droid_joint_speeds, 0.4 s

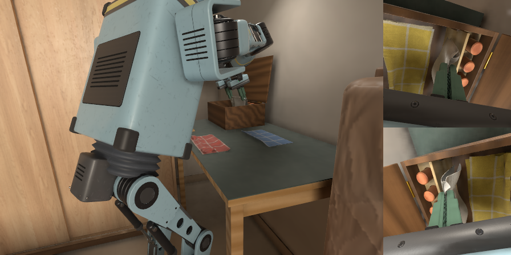R joints 124 -3 -113 57 -90 76 5, 641 -17 939, 29 -19 -94, -77 53 -35, 2. L joints 106 12 -74 44 76 -74 -94, 727 121 936, 28 -20 -94, 77 -53 34, 3. Torso joints 425. Base. Camera -419 -574 1073, 71 66 -24, 67 -74 -6

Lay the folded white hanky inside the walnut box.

[-0.12, -0.05, -0.09, -0.09, -0.10, -0.10, 0.02, 1.00, -0.08, -0.01, -0.12, -0.06, 0.05, 0.23, -0.04, 0.95, -0.001, 0.000, 0.000, 0.000]
